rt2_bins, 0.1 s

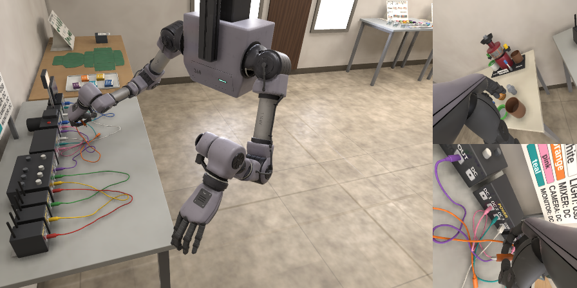R 331 -557 129, -43 -30 -85, 79 -59 -20, 0, tips 13 35 108, 22 55 109, 5 45 63, -12 43 56, -28 40 50. L 521 322 263, 0 0 -100, -100 0 0, 96, tips 15 12 123, 26 -106 124, 5 -106 125, -16 -106 122, -40 -102 103. Base. Camera 906 663 897, -66 -49 -57, -63 77 6

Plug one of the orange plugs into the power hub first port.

0 131 130 127 128 119 117 255 128 128 128 128 128 128 128 128 128 128 128 128 128 128 128 128 128 128 128 128 128 0 128 128 128 128 128 128 128 128 128 128 128 128 128 128 128 128 128 128
